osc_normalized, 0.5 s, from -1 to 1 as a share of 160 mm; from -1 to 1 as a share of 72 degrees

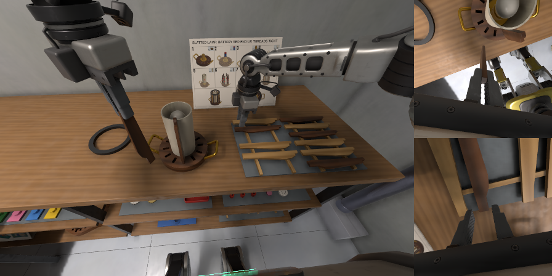R 521 -175 70, 0 0 -100, -100 2 0, 31. L 355 135 262, 0 0 -100, -59 -81 0, 7. Base. Head -5 48. Camera 119 -7 428, 67 -6 -74, -9 -100 0

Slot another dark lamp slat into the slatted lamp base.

[0.000, 0.000, 0.000, 0.000, 0.000, 0.000, 0.44, 0.108, 0.067, -0.018, -0.003, -0.002, -0.266, 1.00, 0.000, 0.000, 0.000, 0.000, 0.000]
